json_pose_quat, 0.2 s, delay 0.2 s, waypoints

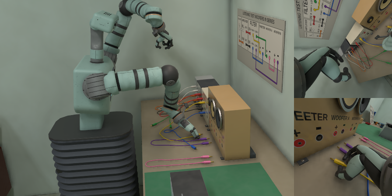R 509 -70 800, 47 15 -87, 29 -96 0, 11, tips 14 23 91, 14 56 92, 5 37 62. L 375 83 1234, -33 38 -87, -92 -32 21, 11, tips 14 -22 90, 15 -56 92, 6 -36 62. Base. Camera 289 -1590 1562, -1 94 -33, 100 -2 -9
{"right": {"position": [0.509, -0.070, 0.800], "rotation": [0.040, -0.956, -0.142, -0.254], "gripper": 0.011, "thumb": [0.014, 0.023, 0.091], "index": [0.014, 0.056, 0.092], "middle": [0.005, 0.037, 0.062]}, "left": {"position": [0.375, 0.083, 1.234], "rotation": [0.053, -0.773, 0.579, 0.253], "gripper": 0.011, "thumb": [0.014, -0.022, 0.090], "index": [0.015, -0.056, 0.092], "middle": [0.006, -0.036, 0.062]}, "base": [0.000, 0.000, 0.000]}

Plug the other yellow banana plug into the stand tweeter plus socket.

{"right": {"position": [0.509, -0.070, 0.798], "rotation": [0.036, -0.955, -0.146, -0.256], "gripper": 0.012, "middle": [0.005, 0.036, 0.063]}, "left": {"rotation": [0.053, -0.774, 0.580, 0.249], "gripper": 0.012, "thumb": [0.014, -0.021, 0.091]}, "base": [0.000, -0.001, 0.000]}
